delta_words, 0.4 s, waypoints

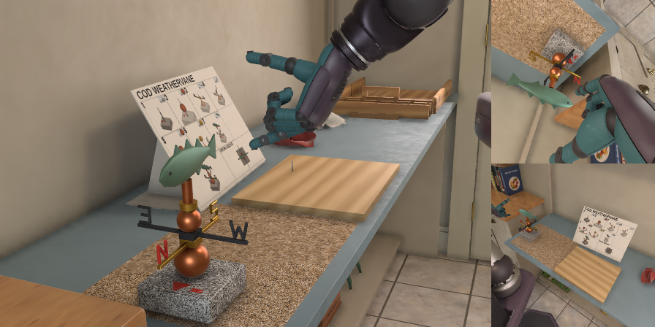R 10 138 761, -91 8 41, 0 98 -18, 69, tips 15 -10 123, 15 104 124, 6 44 74, -10 40 66, -22 39 60. Base. Camera 1257, -1 28 96, 100 3 0

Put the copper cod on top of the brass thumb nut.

done
